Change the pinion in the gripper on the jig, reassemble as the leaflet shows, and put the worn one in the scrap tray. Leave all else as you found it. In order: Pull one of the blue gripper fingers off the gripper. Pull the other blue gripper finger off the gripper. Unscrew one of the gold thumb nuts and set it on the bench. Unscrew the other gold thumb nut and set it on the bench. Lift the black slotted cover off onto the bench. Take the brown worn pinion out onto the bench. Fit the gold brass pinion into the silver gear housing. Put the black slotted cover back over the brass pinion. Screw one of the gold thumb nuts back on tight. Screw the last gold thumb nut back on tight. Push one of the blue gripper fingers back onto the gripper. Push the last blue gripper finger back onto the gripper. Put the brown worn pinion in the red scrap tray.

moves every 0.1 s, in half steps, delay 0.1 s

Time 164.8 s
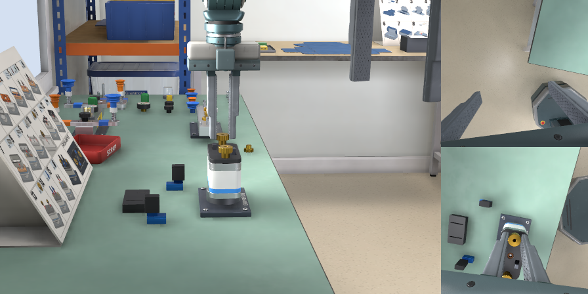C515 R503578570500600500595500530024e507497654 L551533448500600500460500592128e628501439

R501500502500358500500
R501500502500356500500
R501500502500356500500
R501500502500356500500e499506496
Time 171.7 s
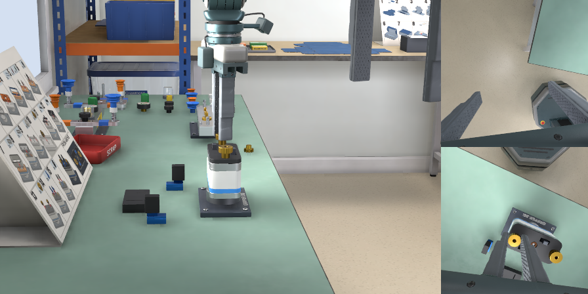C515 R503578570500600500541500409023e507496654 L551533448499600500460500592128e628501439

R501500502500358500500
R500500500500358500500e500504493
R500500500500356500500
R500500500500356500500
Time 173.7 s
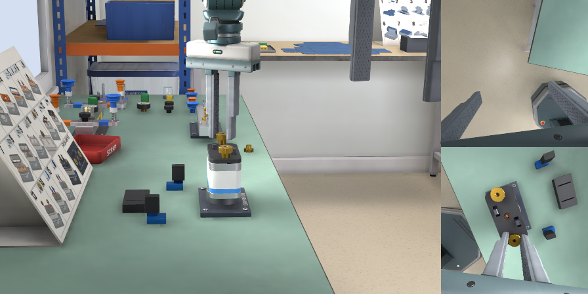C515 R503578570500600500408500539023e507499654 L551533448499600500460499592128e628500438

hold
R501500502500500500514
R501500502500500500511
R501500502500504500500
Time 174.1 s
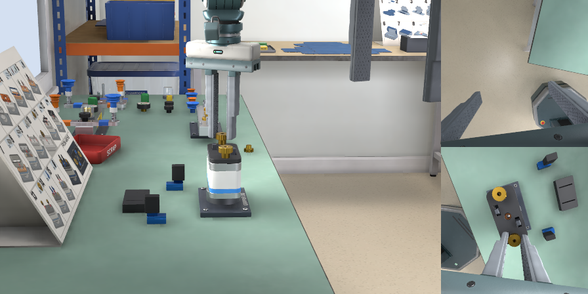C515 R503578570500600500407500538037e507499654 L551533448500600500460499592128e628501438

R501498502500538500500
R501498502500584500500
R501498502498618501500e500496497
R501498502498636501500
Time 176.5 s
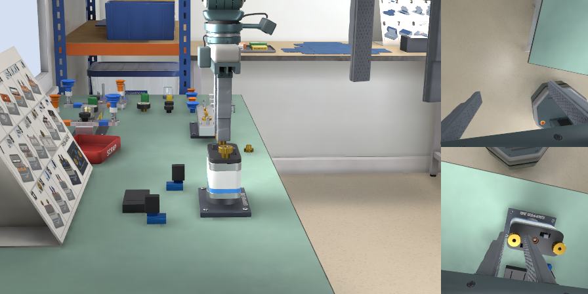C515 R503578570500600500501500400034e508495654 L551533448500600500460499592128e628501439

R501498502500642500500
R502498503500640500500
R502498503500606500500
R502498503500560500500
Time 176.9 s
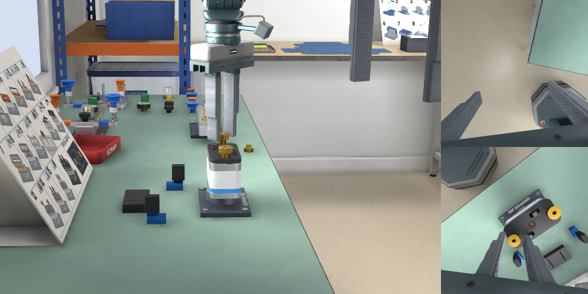C515 R503578570500600500427500431034e508494653 L551533448500600500460499592128e628501439

R501498502500524500500
hold
hold
hold
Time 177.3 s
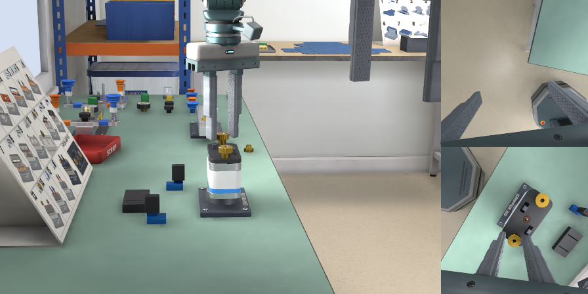C515 R503578570500600500412500453034e508494653 L551533448500600500460499592128e628501439

R502498503500500500495
hold
hold
R500498503500500500495
hold
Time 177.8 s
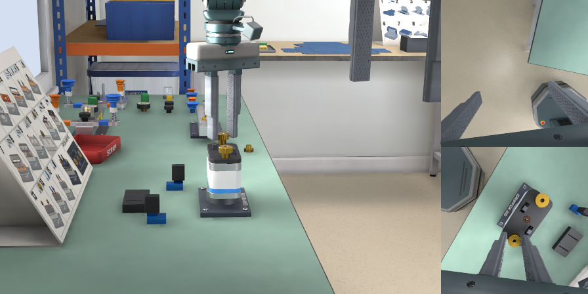C515 R503578570500600500412500453029e508494653 L551533448500600500460499592128e628501439

R500498503500500500495
hold
R501498502498500501495
R501498502498482501500
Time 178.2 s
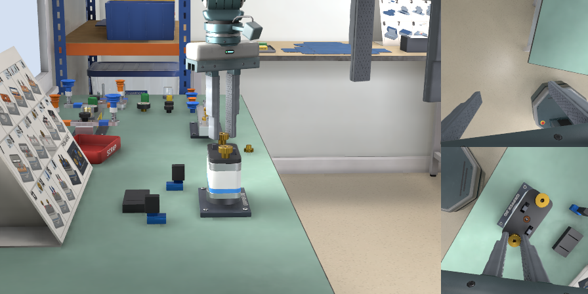C515 R503578570500600500412500453024e508494653 L551533448499600500460499592128e628501439

R501498502498440501500e500500493
R501498502500398500500
R501498502500372500500
R501498502500362500500
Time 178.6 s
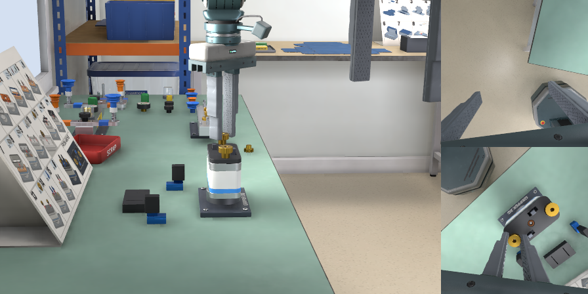C515 R503578570500600500435500424024e508494653 L551533448500600500460499592128e628501439

R501498502500358500500
R501498502498358501500e499506496
R501498502498358501500
R501498502498358501500
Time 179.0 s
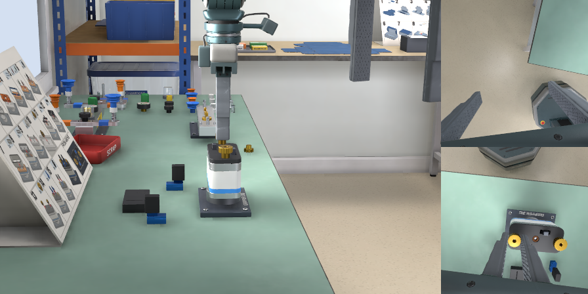C515 R503578570500600500511500401024e507495654 L551533448500600500460499592128e628501439

R500498500500358500500
R500500500500356500500
R500500500500356500500e499508496
R500500500500356500500
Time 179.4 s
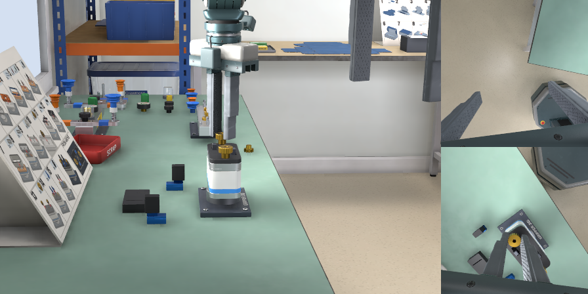C515 R503578570500600501587500450024e507496654 L551533448500600500460500592128e628501439

R500500500500358500500
R500500500500358500500
R500500500500358500500e500504500
R500500500499358498500
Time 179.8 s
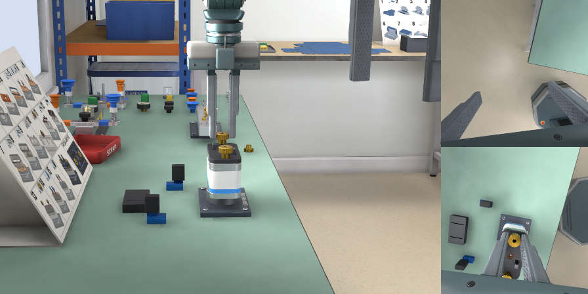C515 R503578570500600501595500530024e507497654 L551533448500600500460500592128e628501439

R500500500499356498500
R500500500499356498504
R500500500498356501500e500502500
R501500502498358501500
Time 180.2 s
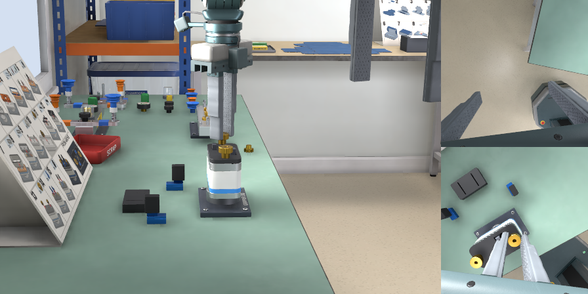C515 R503578570500600500542500591023e507498654 L551533448499600500460499592128e628501439

R500498500500358500500
R500498500500358500500
R500500500500358500500
R501500502500358500500
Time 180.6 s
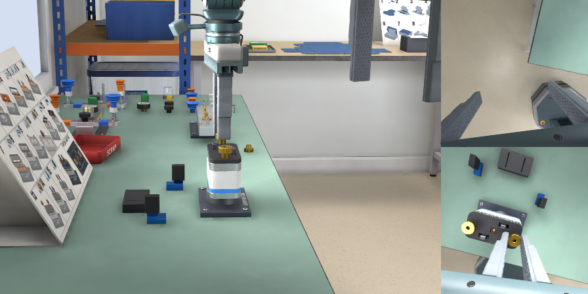C515 R503578570500600500471500596023e507498654 L551533448500600500460499592128e628501439

R501500502500358500500e500502500
R501500502500374500500
R501500502500416500500
hold
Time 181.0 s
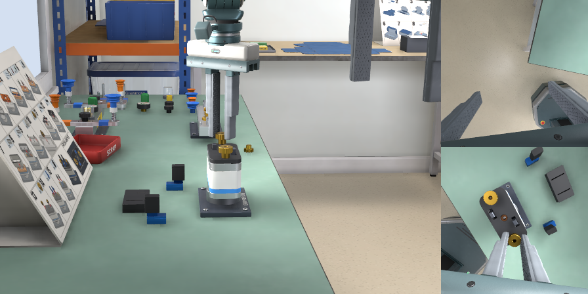C515 R503578570500600500410500544023e507498654 L551533448499600500460499592128e628501439

hold
hold
hold
R501500502498500501514
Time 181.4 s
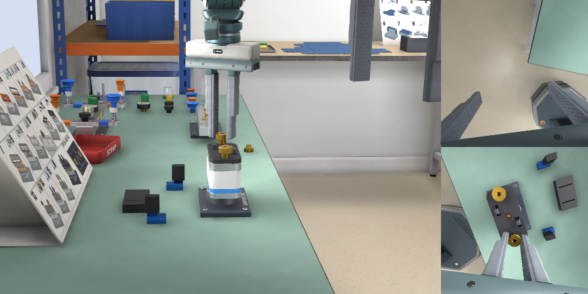C515 R503578570500600500408500538023e507498654 L551533448500600500460499592128e628501439

R501500502498500501510
hold
hold
R500498503500504500500
R500498503500538500500
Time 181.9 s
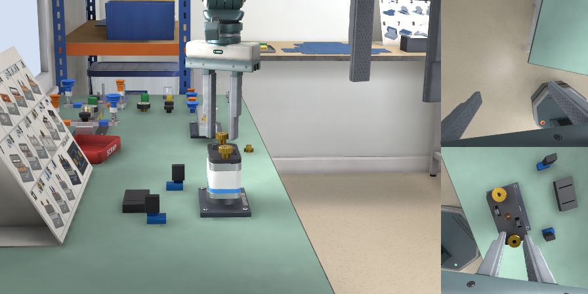C515 R502578570500600500407500538033e507498654 L551533448500600500460499592128e628501439

R501498502500582500500
R501498502500618500500
R502498503500636500500e500498493
R502498503500640500500
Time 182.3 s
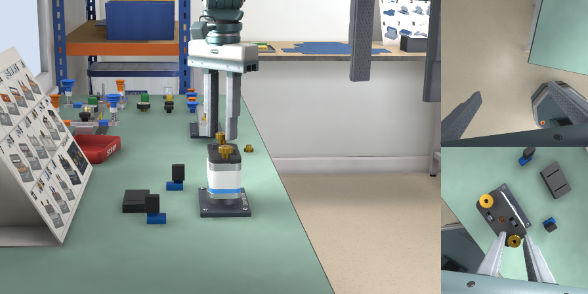C515 R502578570500600500427500569033e507499654 L551533448500600500460499592128e628501439

R502498503500642500500
R501500502498642501500
R501498502498642501500e500496500
R501498502498642501500
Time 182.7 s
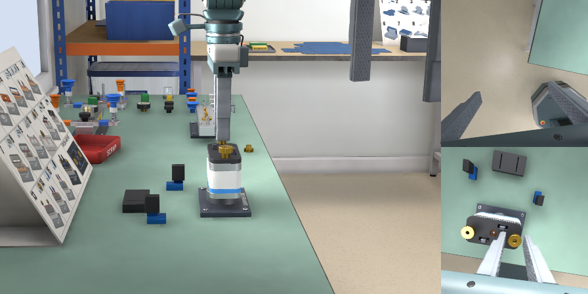C515 R503578570499600500511500599033e507498654 L551533448500600500460499592128e628501439

R501498502499644498500
R501498502499644498500
R501498502500642500500e500496497
R502498503500642500500
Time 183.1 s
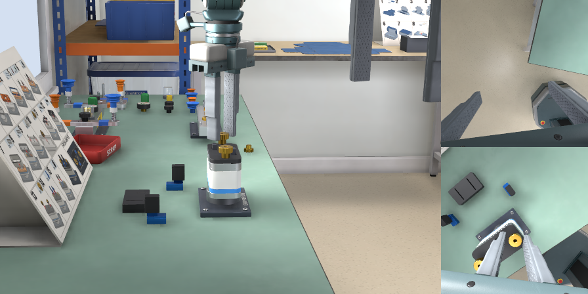C515 R503578570500600500575500566033e507498654 L551533448499600500460499592128e628501439

R501498502498642501500
R501498502498642501500
R500498503500642500500e500492497
R501498504500642500500
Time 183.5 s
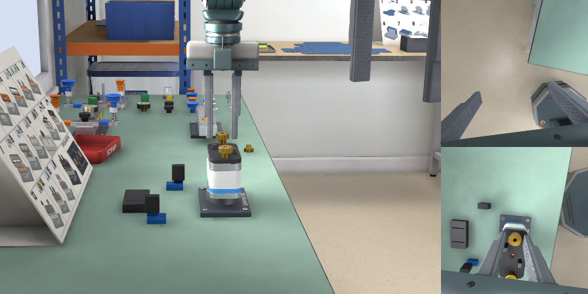C515 R503578569500600500598500480033e507496654 L551533448500600500460499592128e628501439

R501498502500644500500
R503498500500644500500
R503498500500642500500
R501498502500642500500
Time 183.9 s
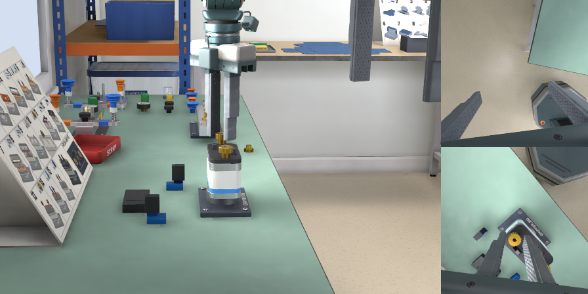C515 R503578569500600500551500414033e507495653 L551533448500600500460499592128e628501439

R502500503500642500500
R502500503500642500500e500492497
R502500503500642500500
R501498502500642500500
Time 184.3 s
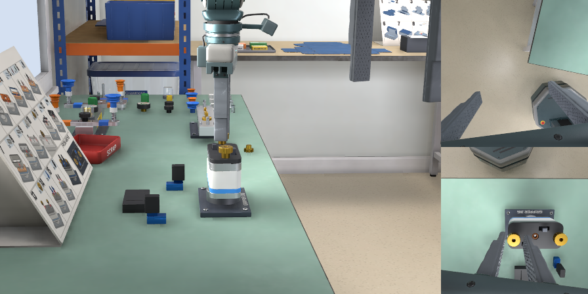C515 R503578569500600500481500402033e507495654 L551533448500600500460499592128e628501439

R500498503500640500500
R500498503500606500500
R500498503500562500500
hold
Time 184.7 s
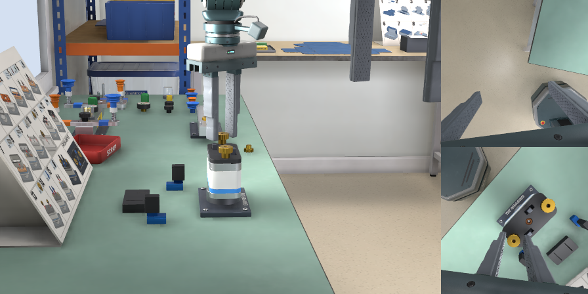C515 R502578570500600500415500447033e508494653 L551533448500600500460499592128e628501439

hold
hold
hold
R501498502500500500495
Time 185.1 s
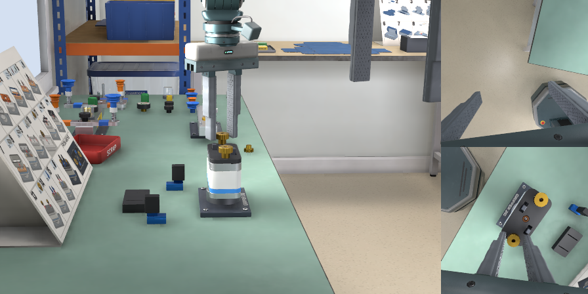C515 R502578570500600500412500453033e508494653 L551533448500600500460499592128e628501439

hold
R502498503500500500495
hold
R501498502500500503495
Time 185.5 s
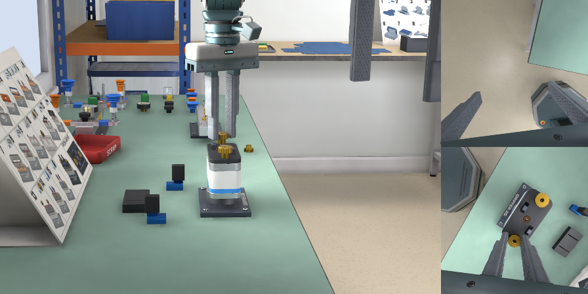C515 R503578570500600500412500453025e508494653 L551533448499600500460499592128e628501439

hold
R500498503500482500495
R498498501500440500500
R500496503500398500500
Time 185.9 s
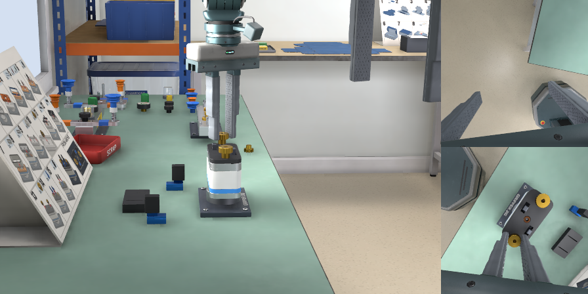C515 R503578570500600500418500443024e508494653 L551533448500600500460499592128e628501439

R500498503500370500500e499506496
R500498503498360501500
R500498503498358501500
R501498502498356501500
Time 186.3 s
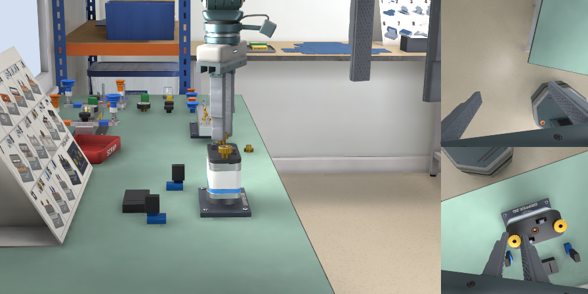C515 R503578570500600500480500402024e507495654 L551533448499600500460499592128e628501439

R501498502501356502500e500504493
R500498500500356500500
R498498501500358500500
R498498501498358501500
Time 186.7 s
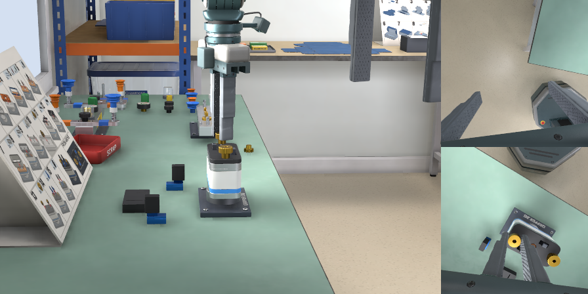C515 R503578570501600501559500419024e507496653 L551533448500600500460499592128e628501439

R500498500498356501500e499504496
R500498500498356501500
R500498500500356500500
R500498500498356501500
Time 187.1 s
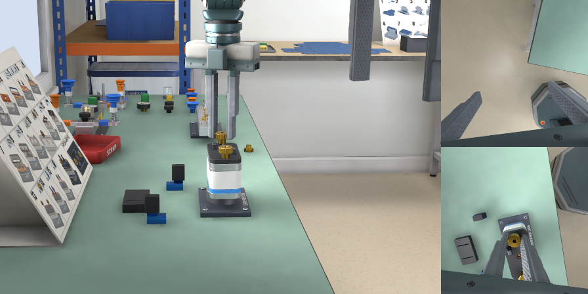C515 R503578570500600500599500489024e507496654 L551533448500600500460500592128e628501439

R501500502498356501500
R501500502498356501500e500504500
R500498500498358501500
R500498500500358500500
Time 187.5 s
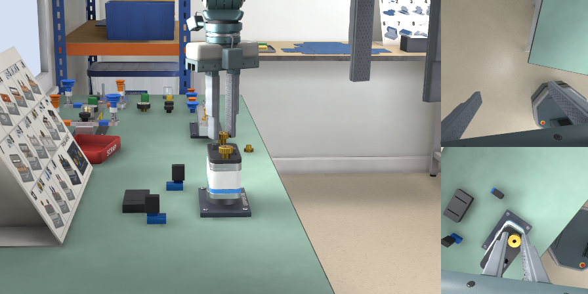C515 R503578570500600500575500566024e507497654 L551533448500600500460500592128e628501439

R500498500500358500500
R500498500500356500500
R500498500498356501500e500504500
R501498502498356501500
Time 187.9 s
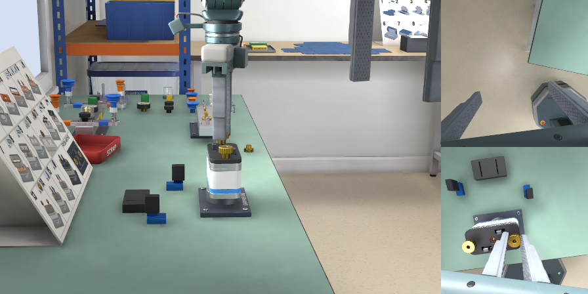C515 R503578570500600500502500600024e507498654 L551533448500600500460499592128e628501439

R501498502498356501500
R501498502500356500500
R501498502500358500500e499504496
R501498502500376500500
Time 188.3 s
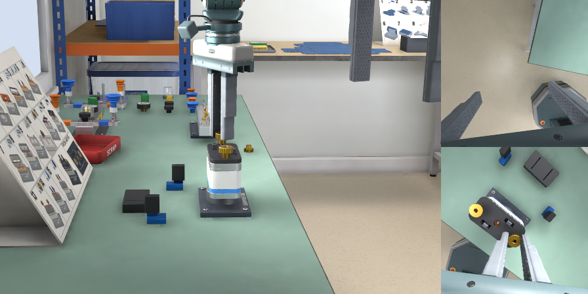C515 R502578570500600500427500568024e507499654 L551533448500600500460499592128e628501439

R501498502498418501500
hold
hold
R501498502500496500500
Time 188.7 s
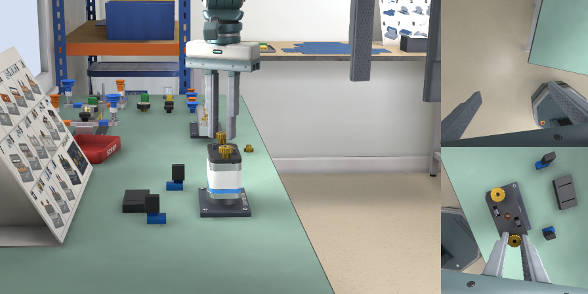C515 R503578570500600500408500539024e507499654 L551533448499600500460499592128e628501438

hold
hold
R501498502500500500514
R501498502500500500510
R501498502500502500500
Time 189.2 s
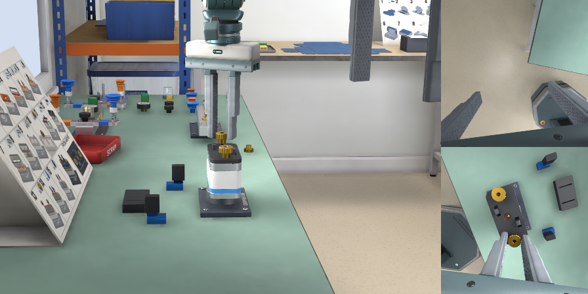C515 R502578570500600500408500538038e507499654 L551533448500600500460499592128e628501438

R501498502500536500500
R500498503500582500500
R501498504500618500500e500496497
R502498503498636501500
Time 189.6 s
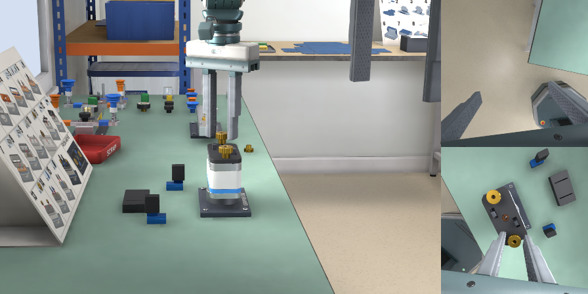C515 R502578570500600500421500562034e507499654 L551533448500600500460499592128e628501438

R502498503498640501500
R501498502500642500500
R501498502500642500500
R501500502500642500500e500498493
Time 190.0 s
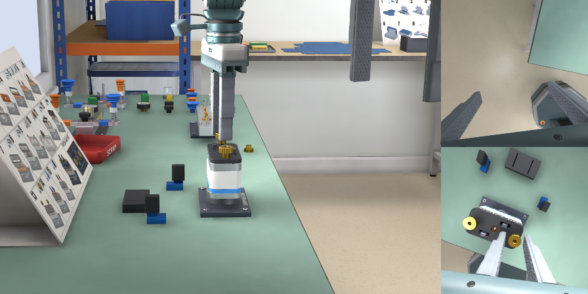C515 R502578570500600500491500600034e507498654 L551533448500600500460499592128e628501439

R501500502500642500500
R501498502500642500500
R501498502498644501500
R502498503498644501500e500494497
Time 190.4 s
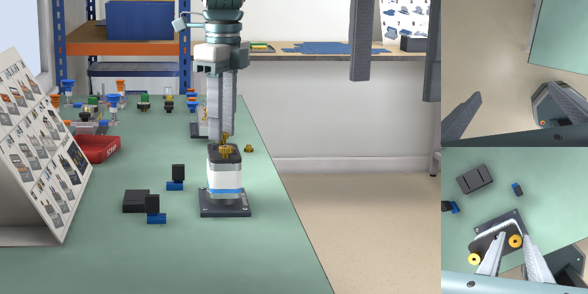C515 R502578570500600501559500581034e507497654 L551533448500600500460499592128e628501439

R502498503498642501500
R502498503498642501500
R501496502500642500500
R500498503500642500500
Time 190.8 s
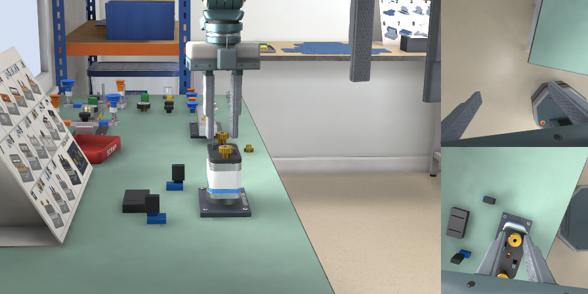C515 R503578570500600500600500500034e507496654 L551533448500600500460499592128e628501439

R500498503498642501500e500494497
R501498502498642501500
R501498502498644501500
R501498502500644500500
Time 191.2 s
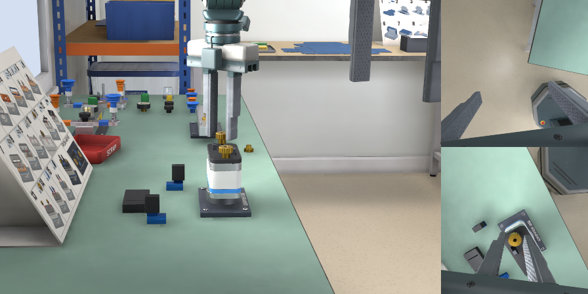C515 R503578570500600500568500427034e507495654 L551533448500600500460499592128e628501439

R501498502500644500500
R502498503500642500500e500492497
R502498503498642501500
R502498503498642501500
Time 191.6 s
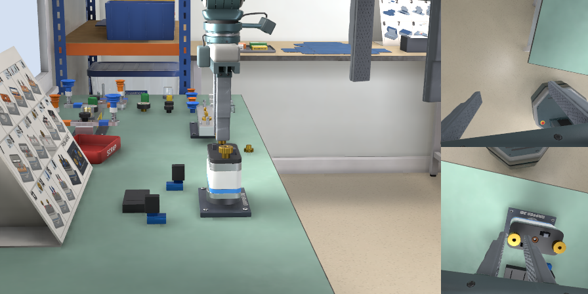C515 R502578569500600500491500400034e508494653 L551533448500600500460499592128e628501439

R501498502500642500500
R501498502500640500500
R501498502500606500500
R502498503500560500500
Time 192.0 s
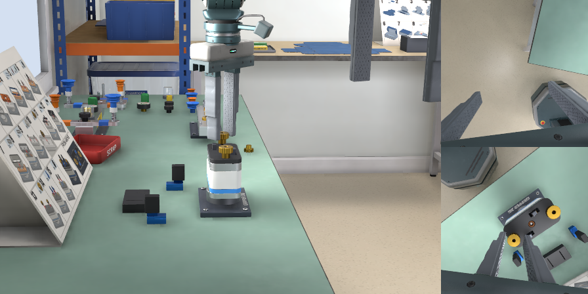C515 R502578569500600500421500438034e508494653 L551533448500600500460499592128e628501439

hold
hold
hold
hold
